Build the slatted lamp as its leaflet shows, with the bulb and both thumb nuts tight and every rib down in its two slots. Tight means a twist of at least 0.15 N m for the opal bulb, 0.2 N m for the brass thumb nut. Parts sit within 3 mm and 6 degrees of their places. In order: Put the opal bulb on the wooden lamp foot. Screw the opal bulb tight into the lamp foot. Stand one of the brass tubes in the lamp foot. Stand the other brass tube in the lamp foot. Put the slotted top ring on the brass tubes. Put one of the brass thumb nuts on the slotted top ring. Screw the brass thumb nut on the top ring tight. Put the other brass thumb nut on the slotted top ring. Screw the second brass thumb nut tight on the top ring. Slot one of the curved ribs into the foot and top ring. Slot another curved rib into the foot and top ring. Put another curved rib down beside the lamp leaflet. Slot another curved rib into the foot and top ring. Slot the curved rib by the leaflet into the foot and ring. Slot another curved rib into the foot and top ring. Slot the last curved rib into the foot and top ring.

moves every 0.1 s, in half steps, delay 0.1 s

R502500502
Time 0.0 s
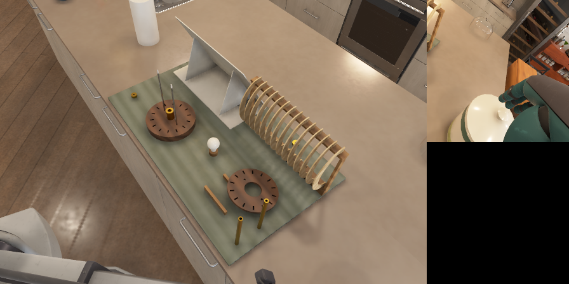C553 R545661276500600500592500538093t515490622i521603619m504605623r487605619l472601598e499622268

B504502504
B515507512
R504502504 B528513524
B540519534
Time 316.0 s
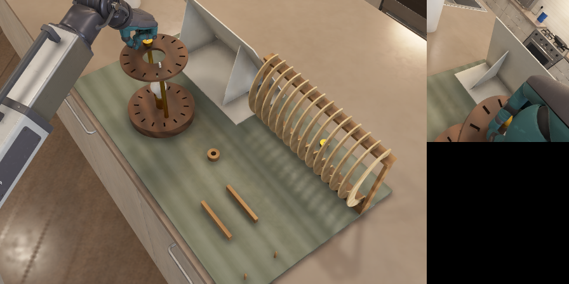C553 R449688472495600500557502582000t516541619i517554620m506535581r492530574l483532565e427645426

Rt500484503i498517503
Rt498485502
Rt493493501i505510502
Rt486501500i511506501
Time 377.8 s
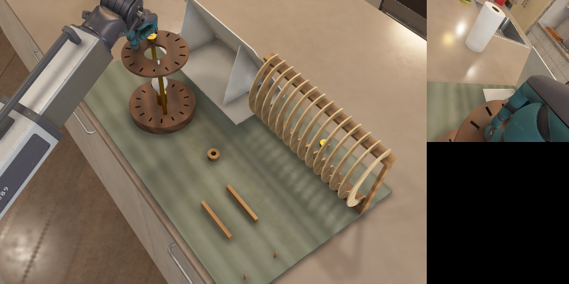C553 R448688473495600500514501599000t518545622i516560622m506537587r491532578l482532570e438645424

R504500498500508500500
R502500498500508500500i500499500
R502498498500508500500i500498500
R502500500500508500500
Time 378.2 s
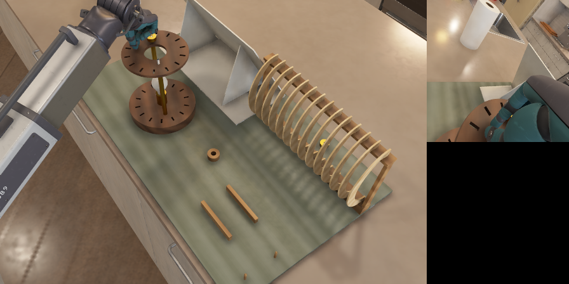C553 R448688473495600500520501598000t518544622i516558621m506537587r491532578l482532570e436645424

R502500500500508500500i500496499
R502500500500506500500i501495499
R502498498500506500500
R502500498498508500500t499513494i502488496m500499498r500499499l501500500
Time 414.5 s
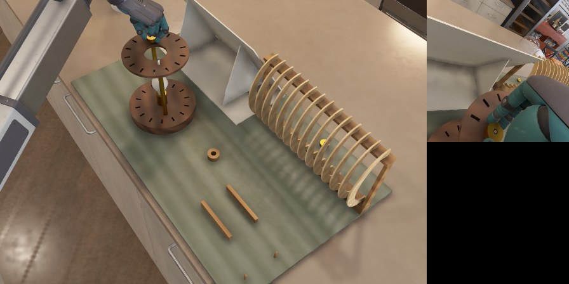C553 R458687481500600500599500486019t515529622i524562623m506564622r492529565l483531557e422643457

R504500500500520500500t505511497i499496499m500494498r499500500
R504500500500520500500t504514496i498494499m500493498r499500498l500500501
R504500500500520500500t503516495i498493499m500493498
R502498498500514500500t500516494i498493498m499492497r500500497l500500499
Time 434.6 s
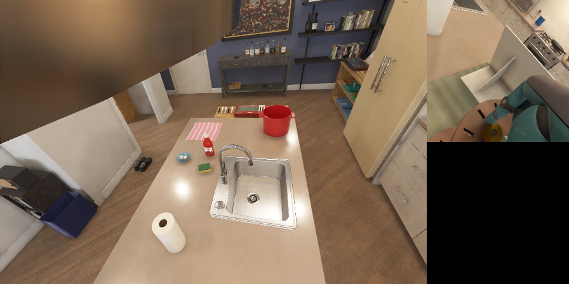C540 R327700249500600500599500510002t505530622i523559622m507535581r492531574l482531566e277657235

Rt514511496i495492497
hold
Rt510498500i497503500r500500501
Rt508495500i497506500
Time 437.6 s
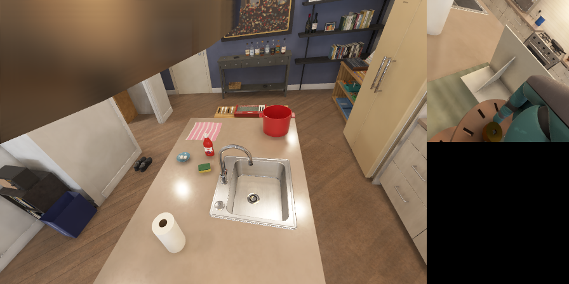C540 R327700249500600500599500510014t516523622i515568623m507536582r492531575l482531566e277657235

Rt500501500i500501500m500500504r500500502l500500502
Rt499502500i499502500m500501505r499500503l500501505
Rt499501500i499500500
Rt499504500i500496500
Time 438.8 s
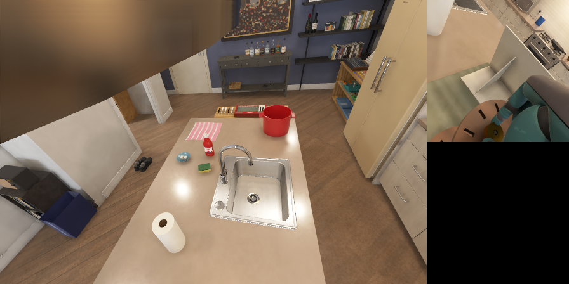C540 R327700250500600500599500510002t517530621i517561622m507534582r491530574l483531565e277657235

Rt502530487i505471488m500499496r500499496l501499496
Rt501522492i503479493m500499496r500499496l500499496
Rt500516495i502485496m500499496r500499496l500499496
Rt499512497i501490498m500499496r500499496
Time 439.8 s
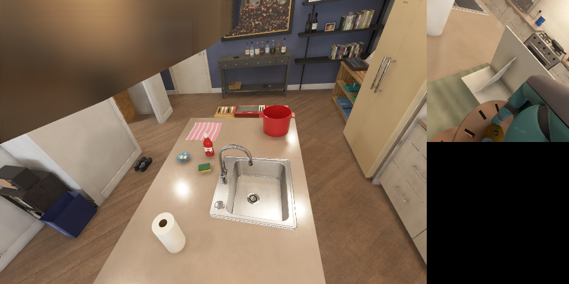C540 R327699249500600501600500510005t517528622i516563622m507533575r492529568l483531560e277657235

R502500494500510500500t498509498i500493499m500501502r500501500l501500502
R504500493500510500500t498510497i500492498m500500498r500500497l501500500
R504500493500510500500t500515495i502486496m500500497l501500498
R502500491500510500500t500521492i503480494m500499496r500499496
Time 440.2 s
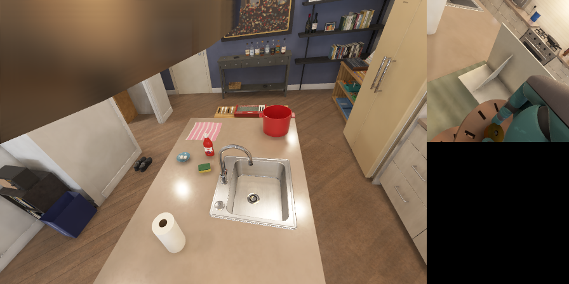C540 R327699249500600501600500504004t516529622i516562622m507533576r492530569l483531561e277657237

R502500491500510500500t501524491i503478493m500499496r500500496l501500498
R501500493500510500500t503533485i505468487r500500496
R501500493500510500500m500500497r500500496l500500498
R502502491500510500500t503526489i504475491
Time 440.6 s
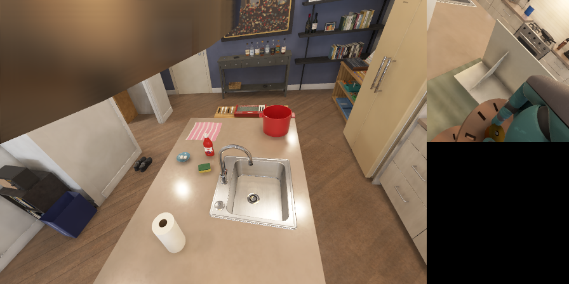C540 R327699250500600501600500497002t515530622i516561622m507532572r492529566l483531558e277657238

R502502491499510502500t502519493i502483495m500500498r500500497
R501500493499510502500t501514496i499489497
R502500494500512500500t501510497i498492498
R501500493500512500500t502507498i499495499
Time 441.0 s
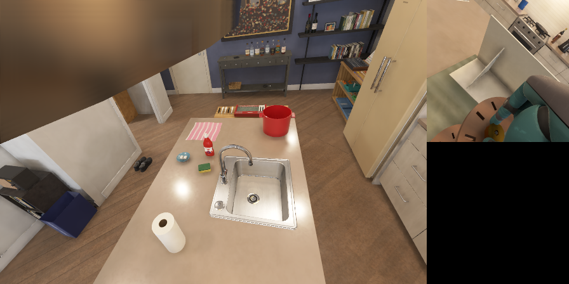C540 R327699249500600501600500490003t514529622i517561622m507532570r492529564l483531557e277657240

R499500492500510500500t503506498i500497499m500500502r499500500l501500502
R501500493500510500500t503505499i499498500m500500504r499500502l501500504
R501500493500510500500t503504499i499498499m500501506r499500504l501501505
R501500493499512502500i499498500m500501507r500501504l500501506
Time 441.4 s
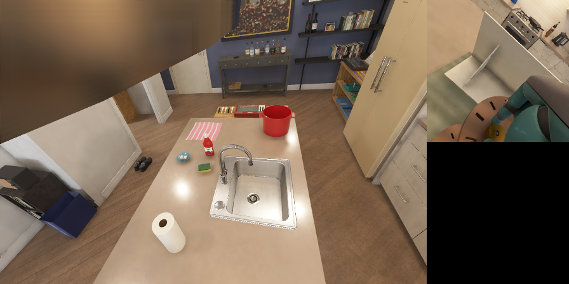C540 R327700249500600501599500483004t515529622i517563622m507532572r492529566l483530559e277657241

R501500493499510502500m500501506r500501504l500501506
R501500498500510500500t501508498i501494499m500501503r500500501l500500503
R501500498498510499500t500506498i501495499m500501500r500500499l501500501
R501500498500510500500m500500499
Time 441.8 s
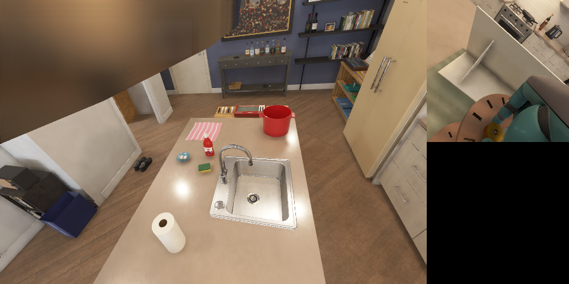C540 R327700249500600501597500476005t516528622i516563622m507534579r492530571l482531564e277657243

R501500498500510500500
R503500497500510500500t501507499i500494499r500500498l501500500
Rm500500499l501500499
Rm500500498r500500497
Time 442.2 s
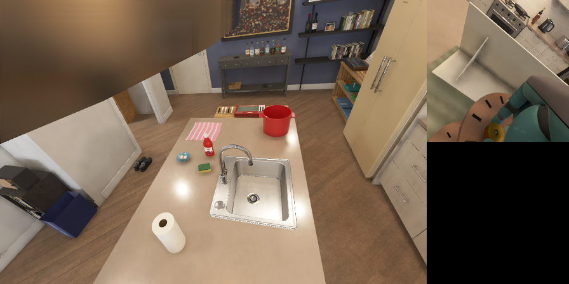C540 R327700249500600501595500469005t515528622i516563622m507534578r492530570l483531563e278657245

R500500497i500495499
Rt502506498i500496499
Rm500500501r499500500l500500501
Rt502512497i501490498
Rt503518494i502483496m500499500r500500498l501500500
Rt504522492i504479494m500499497r500500496l501500498
Ri503480494m500499496l501500497
Rt504520493i503481495m500499496r500500496l501500497
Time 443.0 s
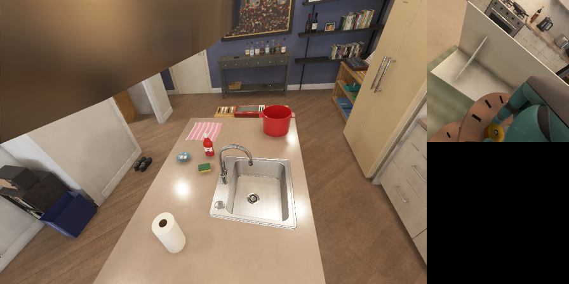C540 R327700249500600500595500469003t515529622i517563622m507533574r492530567l483531560e277657245

Rt503519493i502482495m500500496r500499496
Rt503520493i503481495
Rt503519493i502483495l500500499
R501500498500502500500t503518494i502484496m500500499
R500500497500506500500
R500500497500514500500i502485496
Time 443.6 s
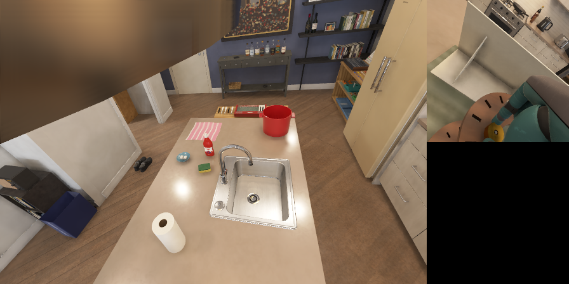C540 R327700249500600500595500468003t515529622i516562622m507533570r492529564l483530557e278657245

R500500497500518500500t504518494
R500500497500520500500t505521492i503481494
R500500497500520500500t506525490i504477492
R500498497500520500500t507528488i505474490
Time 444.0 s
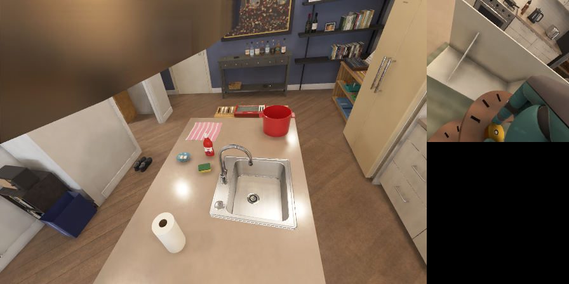C540 R327700249501600500589500455003t513530622i516563622m507533570r492529564l483530557e278657248

R500498497500520500500t508532485i506468487
R501498496500520500500t510541477i508459479
R501498496500516500500t512543474i510457477
R500498497500512500500
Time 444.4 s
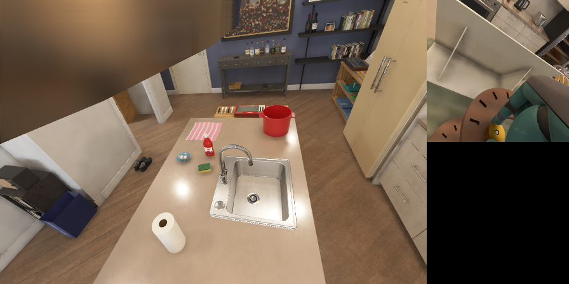C540 R327700249501600500584500445002t511530622i517562622m507533570r492529564l483530557e280657251

R500500497500508500500t514542475i508459478
R501500496500506500500t514539477i508460480
R501498496500506500500t514538479i507462482
R501498496500508500500t515537480i507464483
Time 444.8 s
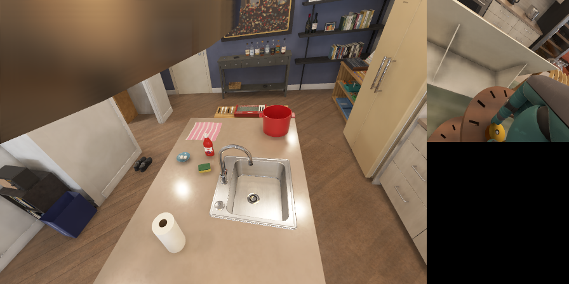C540 R327700249501600500581499441002t510531621i517562622m507533570r492529564l483530557e281657252

Rt515535482i506466485
Rt515531485i505470488
R500500497t513528488i504474491
Rt512525489i503477492
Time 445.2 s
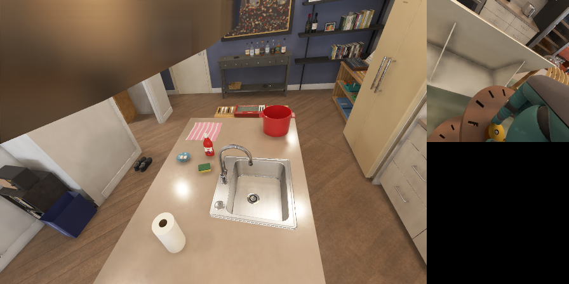C540 R328700249501600500579499439000t521533621i516561622m507533570r492529564l483530557e281657253

Rt500518493i503481494
Rt492511497i503483494
R497498497t491501503i501491497
Rt491498503i501494498
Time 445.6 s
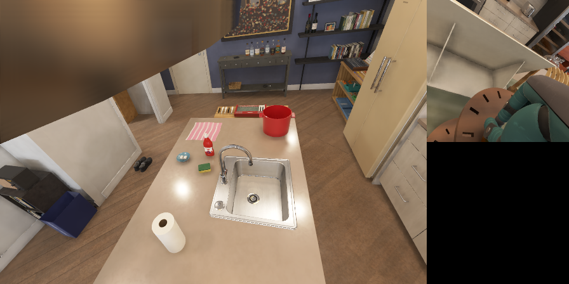C540 R328699249501600500579499438000t525550616i517551620m507533570r492529564l483530557e281657253

R500500497t491499503
Rt491500502i501493497
hold
Ri501492497
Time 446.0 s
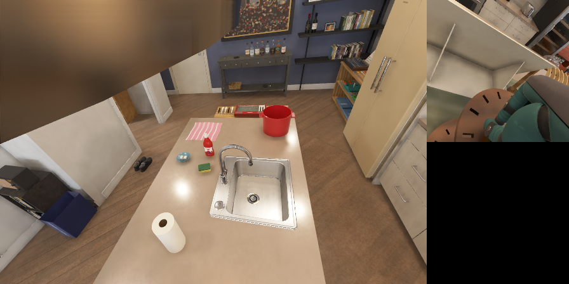C540 R328699249501600500579499438000t525551618i517552620m507533570r492529564l483530557e281656253

Rt492498501i501493497l501500501
Rt491490503i500502501m500500503r499500503l501500502
Rt490479504i498514503m500502508r499501506l500501509
Rt490474504i497519503m500502510r499502511l499502512
Rt489471505i498516502m499502509l500502511
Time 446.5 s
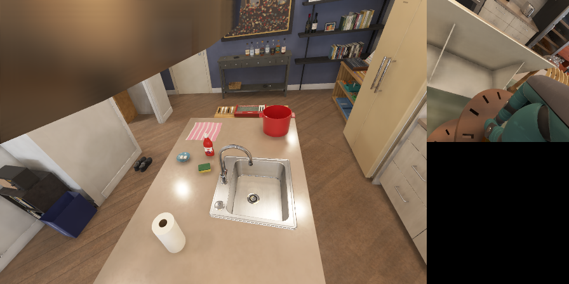C540 R328699249501600500579499438000t524545617i516563622m507534577r492530571l482531564e282656253

Rt488471505m499502508r500502507l500501506
Rt486472504m500501506r500501503l500501504
Rt485473503m500501505
Rt484474502
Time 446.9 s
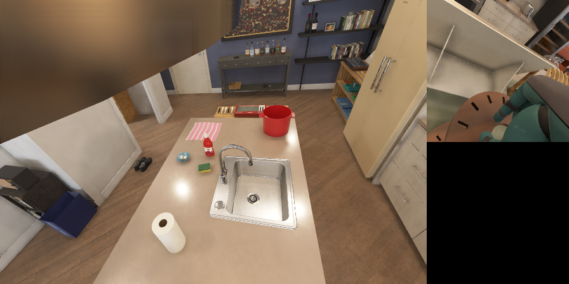C540 R329698249501600501578499438009t522530619i515571623m506536585r492531578l481532570e282656253

Rt482476502
Rt482480501l501500500
Rt482484500
Rt483489499
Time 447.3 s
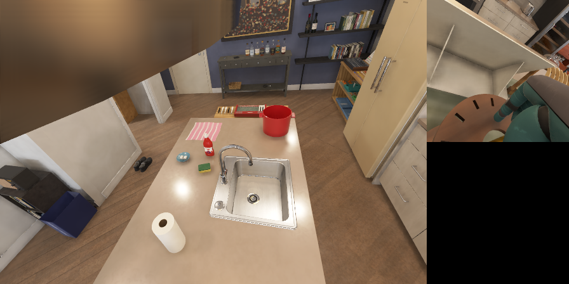C540 R328699249501600501578500438021t510517621i515571623m506536587r492531578l482532570e282656253

Rt492491500
Rt500498500
Rt505502501
Rt508505500
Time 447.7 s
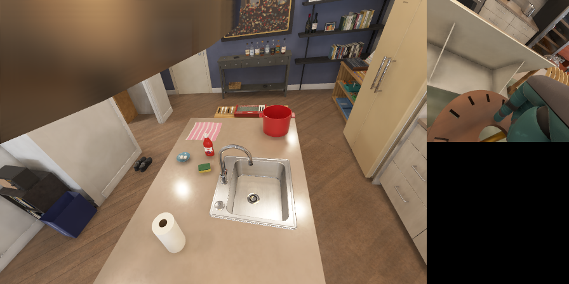C540 R328699249501600500579499438026t502513621i515571623m506536587r492531578l482532570e281657253

Rt510507500
Rt511508499
Rt510507499
Rt509507500
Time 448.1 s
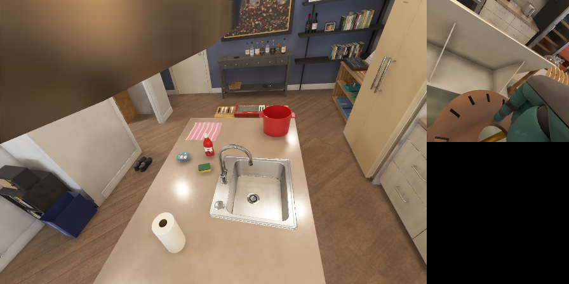C540 R328699249501600500579499439017t512521620i515571623m506536587r492531578l482532570e281657253

hold
Rt501501502
Rt498499502
Rt498499501
hold
